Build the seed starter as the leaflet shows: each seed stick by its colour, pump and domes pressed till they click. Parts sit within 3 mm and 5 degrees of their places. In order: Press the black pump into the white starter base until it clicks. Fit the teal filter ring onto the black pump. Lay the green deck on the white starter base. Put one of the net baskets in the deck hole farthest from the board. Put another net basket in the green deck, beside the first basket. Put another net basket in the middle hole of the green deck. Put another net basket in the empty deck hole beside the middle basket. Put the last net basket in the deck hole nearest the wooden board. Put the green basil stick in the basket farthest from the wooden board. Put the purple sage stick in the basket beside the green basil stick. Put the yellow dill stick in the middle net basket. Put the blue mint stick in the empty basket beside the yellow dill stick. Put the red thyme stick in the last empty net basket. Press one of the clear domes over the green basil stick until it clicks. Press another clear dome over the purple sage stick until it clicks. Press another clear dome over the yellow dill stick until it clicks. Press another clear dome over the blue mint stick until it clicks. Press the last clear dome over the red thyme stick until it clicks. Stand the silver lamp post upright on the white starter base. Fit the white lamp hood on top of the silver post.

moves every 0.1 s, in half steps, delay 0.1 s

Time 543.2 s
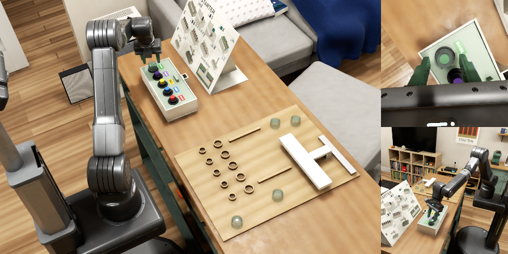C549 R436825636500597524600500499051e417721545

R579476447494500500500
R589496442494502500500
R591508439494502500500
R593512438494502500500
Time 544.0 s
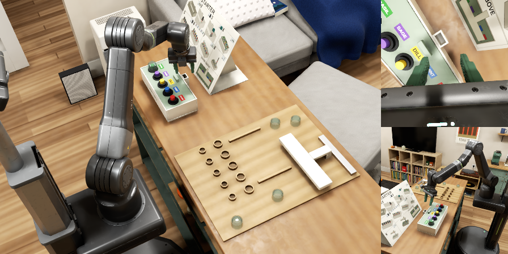C549 R474824611500599517600500496055e436712535

R593512438494502500500
R591512437494502500500
R590510438496502499500
R591510439494502498500
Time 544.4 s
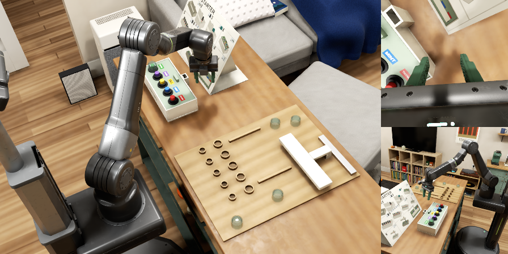C549 R495827598500599513600501495055e447713532

R591510439493502499500
R591512439494502500500
R593512438496502499500
R593510438496502499500
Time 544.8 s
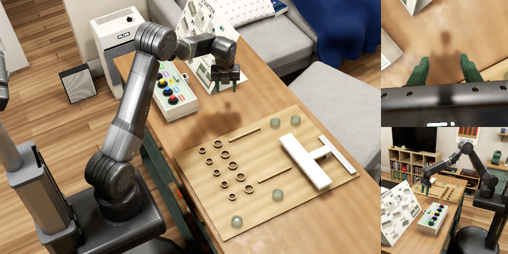C549 R515830585500600509600501494055e459716529

R590510438494502500500
R590512438494502500500
R591512439494502500500
R591512439496502499500
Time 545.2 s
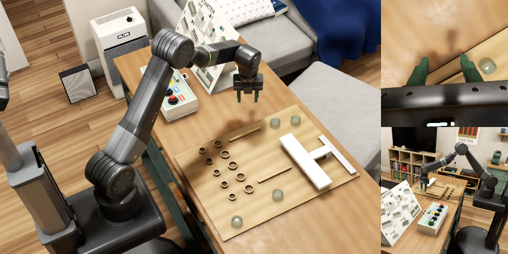C549 R536833571500600505600501492055e471721525

R589514440496502499500
R586516440494502500500
R567520455496502499500
R541524472497502497500
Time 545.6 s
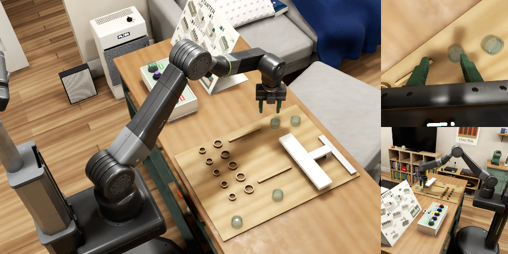C549 R555837559499600501600501491055e484730521

R516516488
R504504496
R499498499500500500500
hold
R499500499
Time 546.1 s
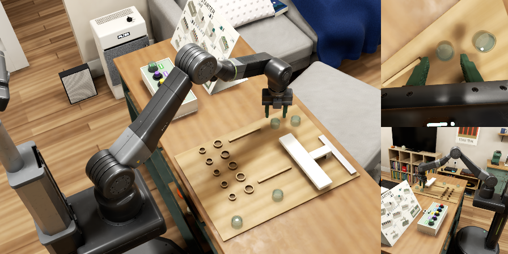C549 R559840556500600500600500490055e488734520

R500516497
R500534497
R500544497
R500542497
